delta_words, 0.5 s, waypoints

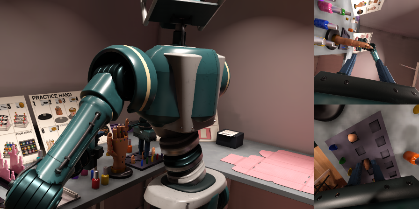R -27 490 1376, 0 100 0, -67 0 74, 28. L -172 344 1046, 26 0 97, 0 -100 0, 56. Base. Camera 527, 1 18 98, 100 -7 0

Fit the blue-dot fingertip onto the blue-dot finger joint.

R left 1 down 10 near 1 tipaway 0 L right 0
